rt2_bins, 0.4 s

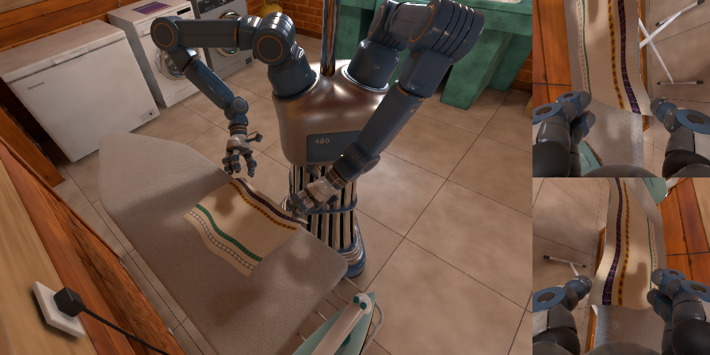R 245 -314 923, 85 6 -52, 48 -48 73, 68, tips 0 -46 116, 15 44 117, -15 44 117. L 426 -130 924, 24 -73 -64, -48 49 -73, 68, tips 0 46 116, 15 -44 117, -15 -44 117. Camera 911 -173 1586, -68 -7 -73, 1 100 -10

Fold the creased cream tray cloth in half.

0 127 127 114 127 127 128 115 128 130 128 128 126 128 128 126 128 126 127 114 126 126 128 117 128 126 128 128 131 128 128 131 128
